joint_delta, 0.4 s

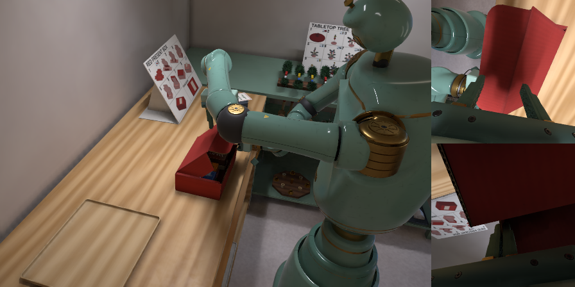R joints 39 31 -79 115 -21 -95 120, 503 -106 913, 100 -2 -8, 2 100 4, 2. L joints 95 5 -81 75 136 -124 24, 483 -19 1007, -15 -1 -99, 99 2 -15, 65. Torso joints 312. Base. Camera 244 927 1597, 22 -80 -56, -95 -30 5

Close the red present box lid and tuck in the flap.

R507507497498501510495515 L481492500484473510483500 B500500500
